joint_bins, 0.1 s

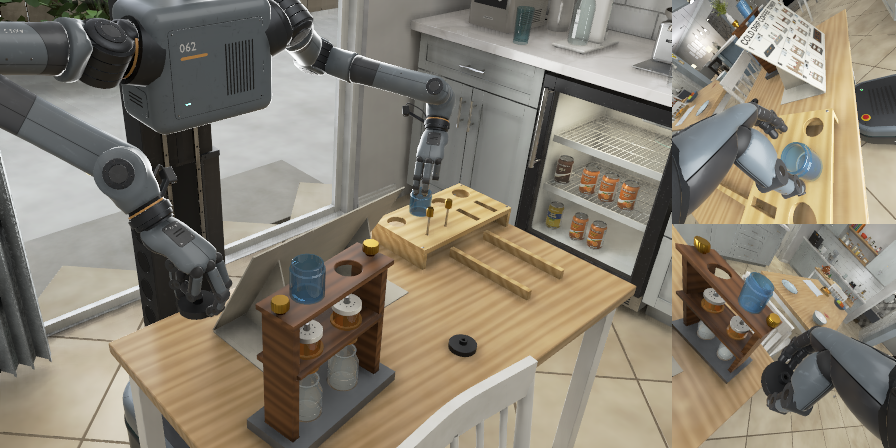R joints 61 104 -84 132 59 -30 41, 510 -296 309, 0 0 -100, 93 36 0, 48, tips 17 12 123, 26 76 125, 6 77 124, -14 43 56. L joints -41 45 32 105 94 -78 -80, 248 523 146, 0 -1 -100, -59 80 0, 77, tips 17 0 124, 28 -93 125, 6 -93 125, -13 -40 66. Torso joints 740. Base. Camera 1259 -703 937, -64 58 -51, 66 75 3

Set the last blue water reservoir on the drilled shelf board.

128 128 128 128 128 128 128 87 128 128 128 128 128 128 128 128 128 128 128 128 130 127 125 125 127 130 126 205 128 128 128 128 128 128 128 128 128 128 128 128 128 128 128 128
